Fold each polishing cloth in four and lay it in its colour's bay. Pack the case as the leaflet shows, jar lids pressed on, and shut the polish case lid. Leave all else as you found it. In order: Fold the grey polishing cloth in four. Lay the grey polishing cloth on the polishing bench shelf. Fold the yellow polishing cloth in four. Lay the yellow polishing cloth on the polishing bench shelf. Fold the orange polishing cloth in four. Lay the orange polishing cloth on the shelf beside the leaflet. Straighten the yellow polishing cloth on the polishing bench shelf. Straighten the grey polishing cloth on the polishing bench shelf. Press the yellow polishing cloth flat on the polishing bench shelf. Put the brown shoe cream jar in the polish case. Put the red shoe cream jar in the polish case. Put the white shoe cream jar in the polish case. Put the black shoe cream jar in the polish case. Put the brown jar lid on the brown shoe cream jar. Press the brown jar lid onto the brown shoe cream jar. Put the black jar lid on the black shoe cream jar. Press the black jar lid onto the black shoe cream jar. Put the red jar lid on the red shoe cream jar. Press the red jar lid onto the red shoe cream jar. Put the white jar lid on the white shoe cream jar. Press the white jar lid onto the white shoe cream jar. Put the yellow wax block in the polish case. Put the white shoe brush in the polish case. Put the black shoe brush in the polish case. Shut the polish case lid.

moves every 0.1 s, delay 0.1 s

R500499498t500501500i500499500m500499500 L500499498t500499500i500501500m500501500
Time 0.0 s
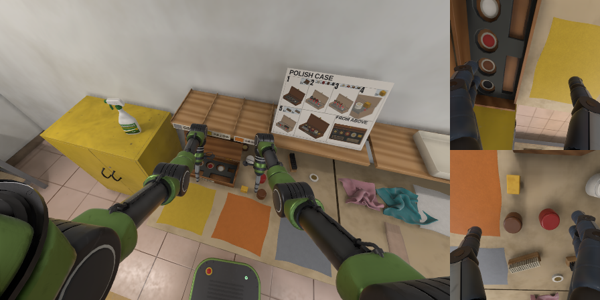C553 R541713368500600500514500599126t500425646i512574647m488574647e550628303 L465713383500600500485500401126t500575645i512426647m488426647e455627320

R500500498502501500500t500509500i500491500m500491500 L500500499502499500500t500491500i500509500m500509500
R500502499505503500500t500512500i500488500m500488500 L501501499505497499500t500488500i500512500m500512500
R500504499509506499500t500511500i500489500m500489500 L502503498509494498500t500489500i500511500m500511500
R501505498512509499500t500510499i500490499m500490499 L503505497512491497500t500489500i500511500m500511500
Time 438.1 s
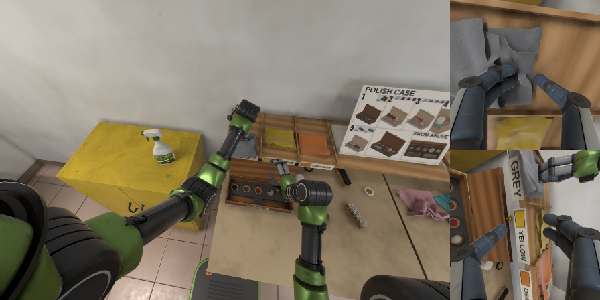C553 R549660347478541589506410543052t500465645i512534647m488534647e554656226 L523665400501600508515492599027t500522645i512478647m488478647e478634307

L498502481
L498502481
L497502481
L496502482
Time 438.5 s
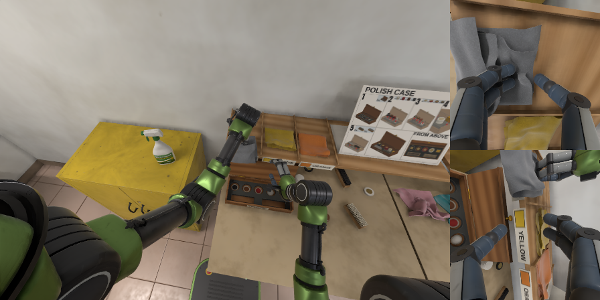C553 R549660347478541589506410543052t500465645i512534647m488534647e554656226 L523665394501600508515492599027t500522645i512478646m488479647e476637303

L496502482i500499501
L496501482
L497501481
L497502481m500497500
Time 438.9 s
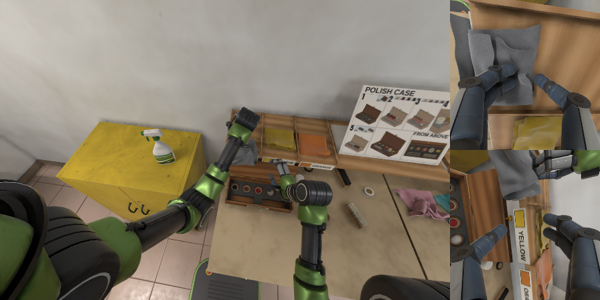C553 R549660347478541589506410543052t500465645i512534647m488534647e554656226 L522665389501600508515492599027t500522645i512478647m488479647e475640300

L497502481
L497502483i500499500
L497502486
Lm500498501
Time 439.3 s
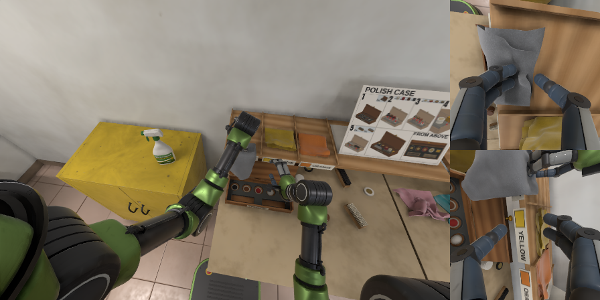C553 R549660347478541589506410543052t500465645i512534647m488534647e554656226 L521665384501600508515492599026t500522645i512480646m488478646e474643296

Lm500498501
hold
Li500497501m500498501
hold
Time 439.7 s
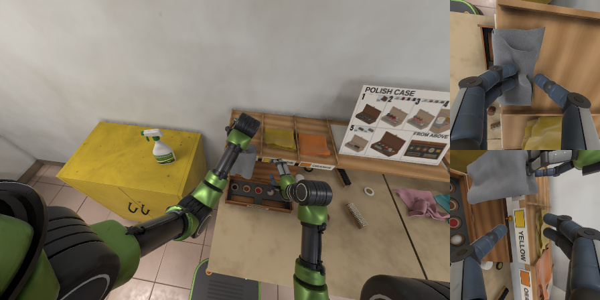C553 R549660347478541589506410543052t500465645i512534647m488534647e554656226 L521665383501600508515492599026t500522645i512480646m488479646e473643295

hold
hold
hold
hold
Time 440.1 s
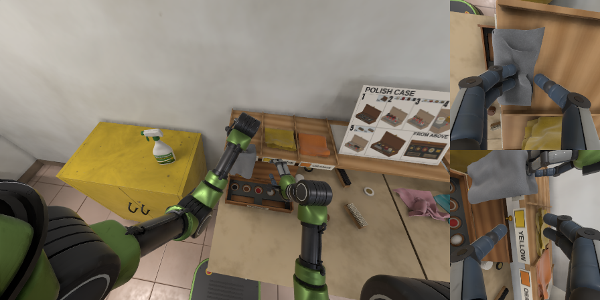C553 R549660347478541589506410543052t500465645i512534647m488534647e554656226 L521665383501600508515492599026t500522645i512479646m488479646e473643295

Lm500498502
hold
Li500496502
Li500497501
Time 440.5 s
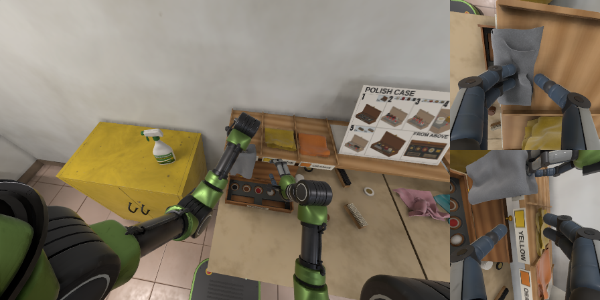C553 R549660347478541589506410543052t500465645i512534647m488534647e554656226 L521665383501600508515492599026t500522645i512479647m488479647e473643295

hold
L499502498
hold
hold
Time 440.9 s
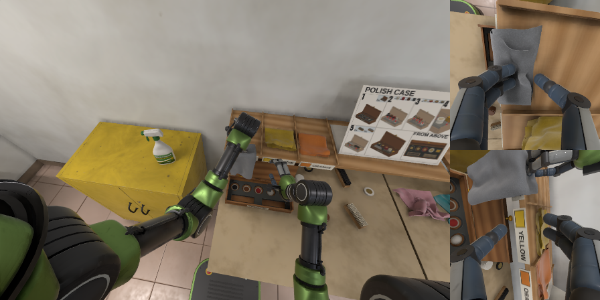C553 R549660347478541589506410543052t500465645i512534647m488534647e554656226 L521665383501600507515493599026t500522645i512478647m488479647e473643295

Lm500497500
Li500498500
hold
Li500499500
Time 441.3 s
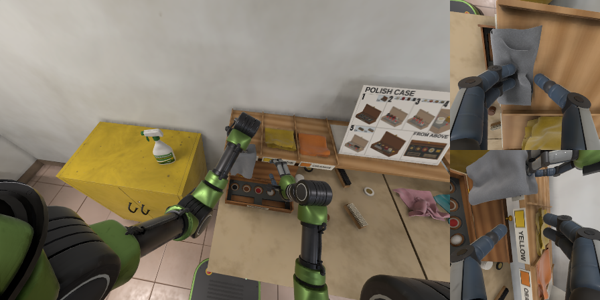C553 R549660347478541589506410543052t500465645i512534647m488534647e554656226 L521665383501600507515493599027t500522645i512478647m488479647e473643295

hold
Li500499501
hold
L499502499
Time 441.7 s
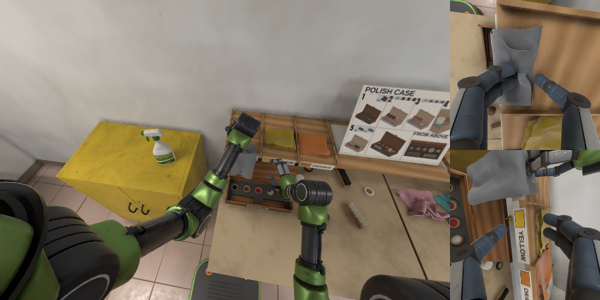C553 R549660347478541589506410543052t500465645i512534647m488534647e554656226 L521665383501600508515492599027t500522645i512478647m488479646e473643295

L499502501
L499502504
L500502507
L500503510
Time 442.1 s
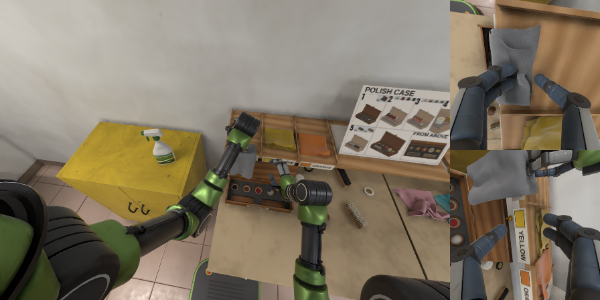C553 R549659347478540589506410543052t500465645i512534647m488534647e554656227 L521665384500600507515493599028t500522645i512478647m488477647e474643296

L501503511i500500501m500500501
L501503512i500501500
L501503512m500502500
L501503512m500502500
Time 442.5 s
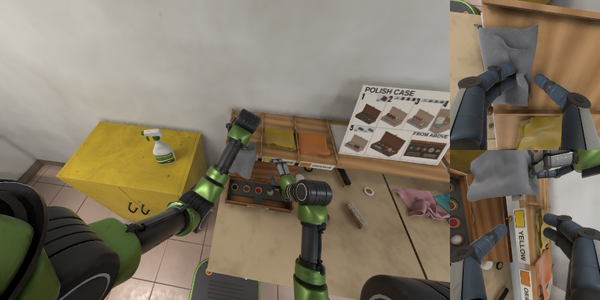C553 R549660347478540589506410543052t500465645i512534647m488534647e554656227 L522665388501600507515493599028t500522645i512478647m488477647e475641298

L501503511m500502500
L501503511i500501500m500502500
L501503511
L500503511
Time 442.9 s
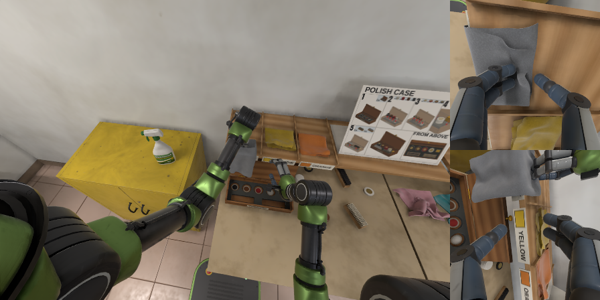C553 R549660347478540589506410543052t500465645i512534647m488534647e554656227 L522665391501600507515493599027t500522645i512478647m488478647e476639301

L500503511
L500503511
L500503512
L500503512
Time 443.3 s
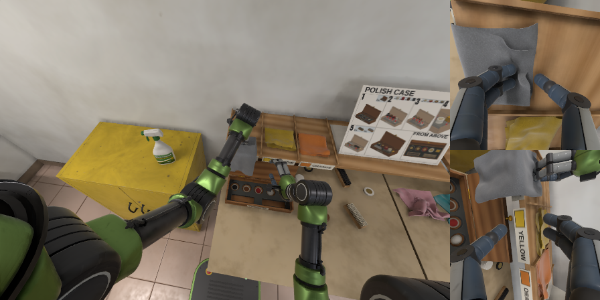C553 R549659347478540589506410543052t500465645i512534647m488534647e554656227 L523665395500600507515493599026t500522645i512479646m488479646e477637304

L501503512
L501503511
L501503511
L501503511
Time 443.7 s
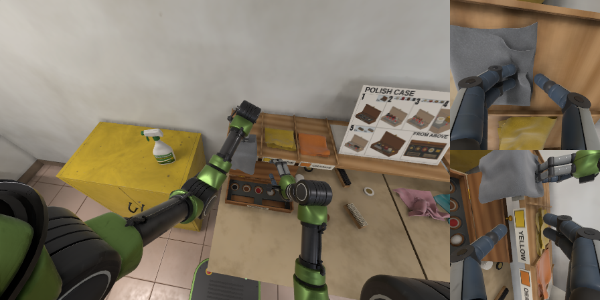C553 R549660347478540589506410543052t500465645i512534647m488534647e554656227 L523665399500600507515493599026t500522645i512479646m488479646e478635307

L501502511m500500501
L501502510
L500503509
L500503506
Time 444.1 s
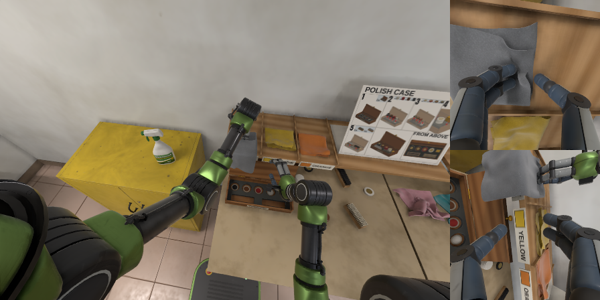C553 R549660347478540589506410543052t500465645i512534647m488534647e554656227 L524665403500600507515493599026t500522645i512479647m488479647e479633309

hold
hold
hold
hold
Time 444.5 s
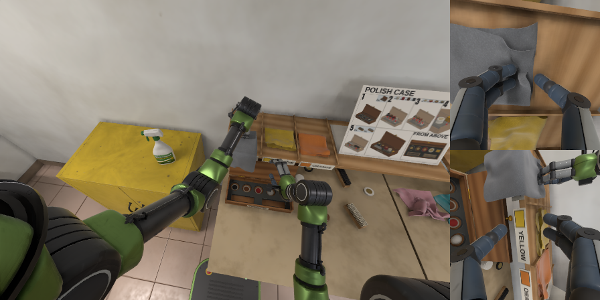C553 R549659347478540589506410543052t500465645i512534647m488534647e554656227 L524665404501600507515493599026t500522645i512479647m488479647e479631311

Lm500499500
hold
hold
hold
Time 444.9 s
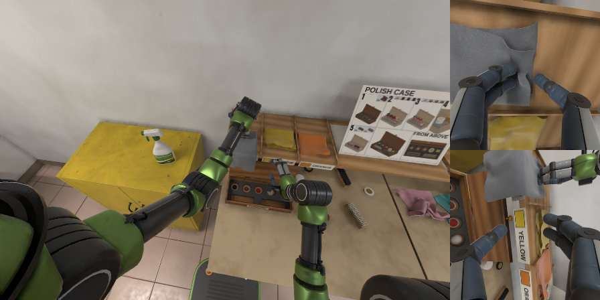C553 R549660347478540589506410543052t500465645i512534647m488534647e554656227 L524665404501600507515493599026t500522645i512479647m488479646e479631311

hold
hold
hold
hold
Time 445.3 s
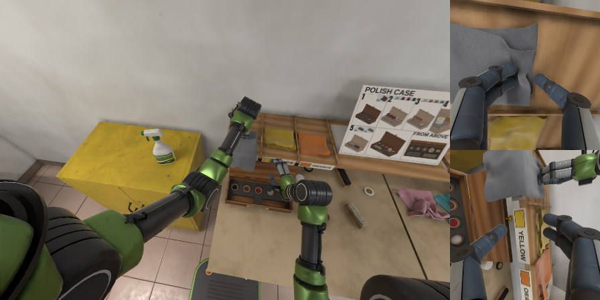C553 R549659347478540589506410543052t500465645i512534647m488534647e554656227 L524665404501600507515493599026t500522645i512479646m488479646e479631310

Lm500499501
L499502500
L499502502i500499501
L499502505
L499502507
L500502509
L501502510
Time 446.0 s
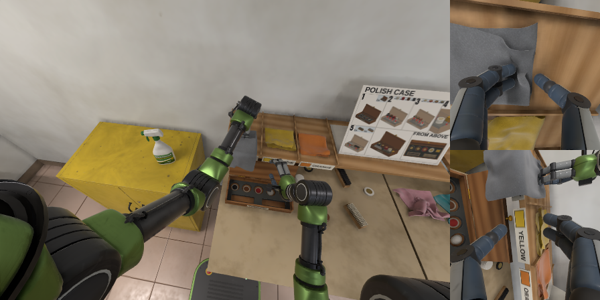C553 R549659347478540589506410543052t500465645i512534647m488534647e554656227 L524665406501600507515493599027t500522645i512478647m488478647e479630312

L501502511
L500503511i500501500m500501500
L500503510
L500503510
